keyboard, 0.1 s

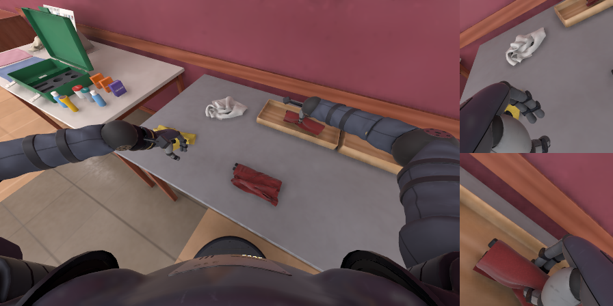R 367 539 600, 9 98 15, 50 -18 85, 11, tips 15 30 124, 24 55 125, 6 57 125, -10 43 56, -22 42 51. L -186 467 334, 17 98 -6, -31 0 -95, 25, tips 15 -27 124, 23 -67 125, 6 -67 125, -10 -40 66, -21 -39 60. Base. Head 0 54. Camera 584, 0 81 58, 100 0 0

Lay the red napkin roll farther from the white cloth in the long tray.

R> a2 f3 s3 x11
